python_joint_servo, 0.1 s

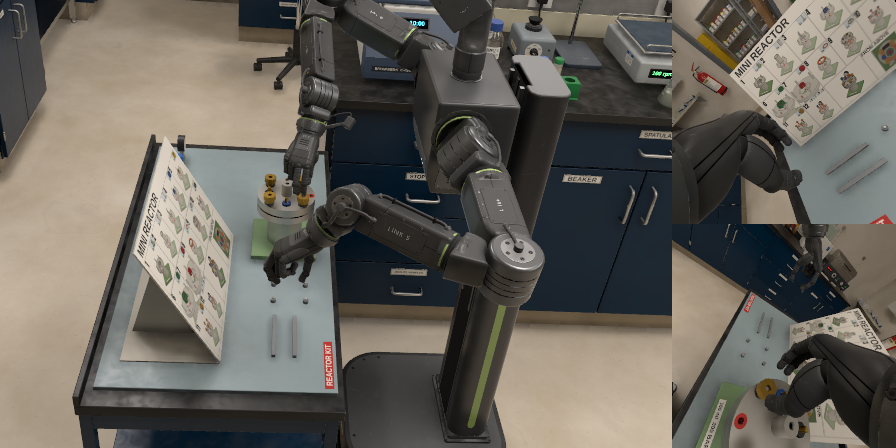R joints 115 26 -118 127 72 -32 42, 376 41 197, 1 0 -100, 34 94 0, 35, tips 13 16 104, 20 63 105, 5 63 105, -9 34 56, -18 33 50. L joints 125 101 -122 132 65 -65 37, 408 372 206, 0 0 -100, -100 0 0, 33, tips 12 -17 104, 20 -62 106, 5 -62 105, -8 -34 55, -18 -33 50. Torso joints 730. Base. Camera 452 1534 1146, -8 -82 -57, -100 4 8
right.servo_j([2.010, 0.448, -2.067, 2.209, 1.260, -0.553, 0.731])
right.gripper.move(0.035)
right.move_thumb(0.013, 0.016, 0.104)
right.move_index(0.020, 0.063, 0.105)
right.move_middle(0.005, 0.063, 0.105)
right.move_ring(-0.009, 0.034, 0.056)
right.move_little(-0.018, 0.033, 0.050)
left.servo_j([2.173, 1.765, -2.131, 2.311, 1.139, -1.132, 0.640])
left.gripper.move(0.033)
left.move_thumb(0.012, -0.017, 0.104)
left.move_index(0.020, -0.062, 0.106)
left.move_middle(0.005, -0.062, 0.105)
left.move_ring(-0.008, -0.034, 0.055)
left.move_little(-0.018, -0.033, 0.050)
torso.move(0.730)
base.move(0.000, 0.000, 0.000)

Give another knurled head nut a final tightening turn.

right.servo_j([1.958, 0.441, -2.078, 2.204, 1.184, -0.553, 0.759])
right.gripper.move(0.034)
right.move_thumb(0.013, 0.017, 0.104)
right.move_index(0.020, 0.061, 0.105)
right.move_middle(0.005, 0.062, 0.105)
right.move_little(-0.018, 0.032, 0.050)
left.gripper.move(0.032)
left.move_thumb(0.012, -0.016, 0.104)
